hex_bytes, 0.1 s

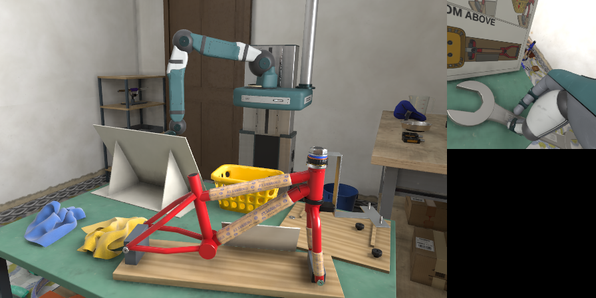R -311 475 1375, 0 100 -5, -100 0 -4, 3, tips 16 32 124, 17 56 124, 6 45 63. Base. Camera 1234, 0 26 97, 100 -2 0

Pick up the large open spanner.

8018027B3800800800FFF800800800800800800800800800800800800
